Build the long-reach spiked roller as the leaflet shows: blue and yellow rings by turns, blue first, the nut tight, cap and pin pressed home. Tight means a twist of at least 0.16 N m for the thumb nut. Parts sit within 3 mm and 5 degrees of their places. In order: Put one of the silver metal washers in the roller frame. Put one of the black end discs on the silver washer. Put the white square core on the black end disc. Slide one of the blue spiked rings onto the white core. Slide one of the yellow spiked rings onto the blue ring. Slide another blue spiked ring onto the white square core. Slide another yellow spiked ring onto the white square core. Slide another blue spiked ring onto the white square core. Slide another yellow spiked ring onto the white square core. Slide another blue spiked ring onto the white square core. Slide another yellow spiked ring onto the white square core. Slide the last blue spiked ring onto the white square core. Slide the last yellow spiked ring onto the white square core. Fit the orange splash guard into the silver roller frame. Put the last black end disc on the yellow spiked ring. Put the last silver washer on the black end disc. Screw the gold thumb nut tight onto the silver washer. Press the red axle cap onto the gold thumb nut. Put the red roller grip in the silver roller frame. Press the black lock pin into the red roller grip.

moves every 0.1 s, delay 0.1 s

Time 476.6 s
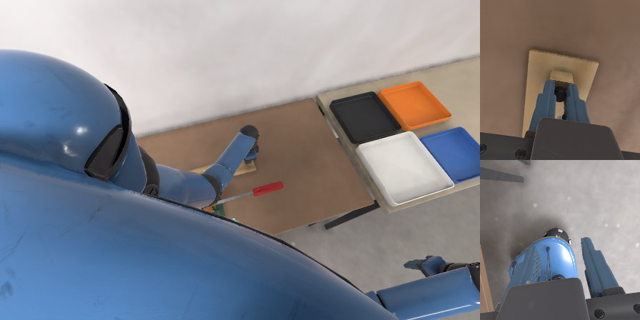C564 R637689244509599505549500413050e558651218 L507732365500600500529500404014e473646298

L500495500
L499494500
L499494500
L500494499
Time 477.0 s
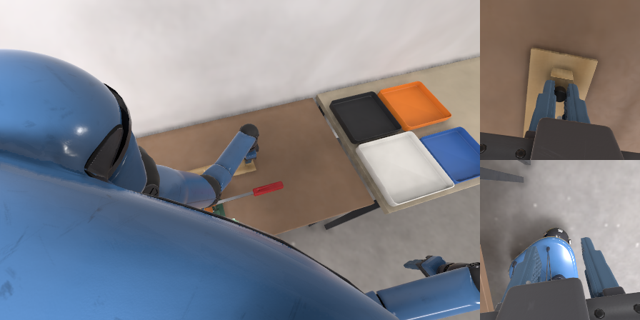C564 R637689244509599505549500413050e558651218 L507730365500600500529500404014e472647297

L500494499
L500495500
L500495500
L500494500
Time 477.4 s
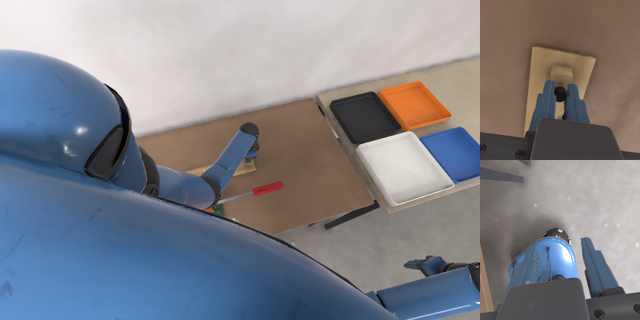C564 R637689244509599505549500413050e558651218 L507727365500600500529500404014e472647296

L500494500
L500494500
L499495499
L499495500
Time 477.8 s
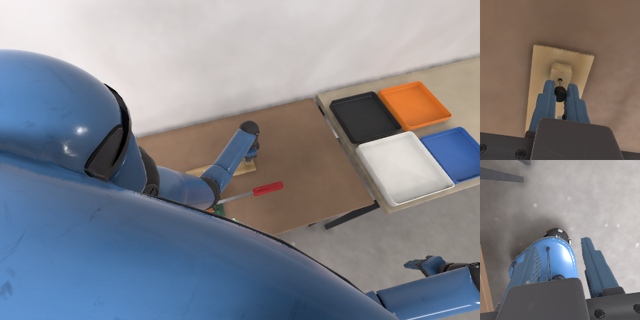C564 R637689244509599505549500413050e558651218 L507725365500600500529500404014e471647296

L500494500
L500494500
L500495500
L500497500
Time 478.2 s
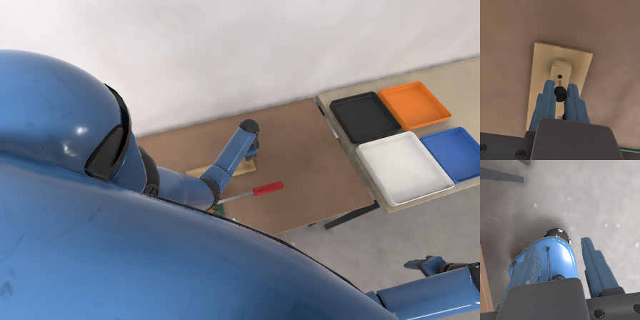C564 R637689244509599505549500413050e558651218 L507722365500600500529500404014e471647295

hold
hold
L501489498
L501478496
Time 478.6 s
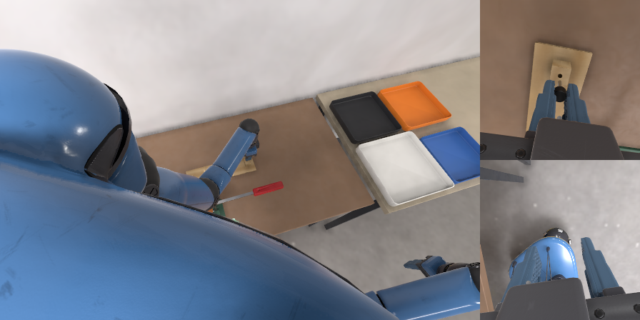C564 R637689244509599505549500413050e558651218 L507720365500600500529500404014e471648294

L502471489
L504467482
L505467476
L506470472
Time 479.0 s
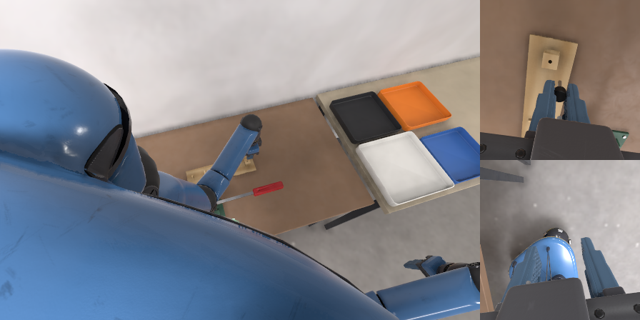C564 R637689244509599505549500413050e558651218 L509707358501600501529501404014e468649288

L507473470
L507475469
L507479467
L508485465
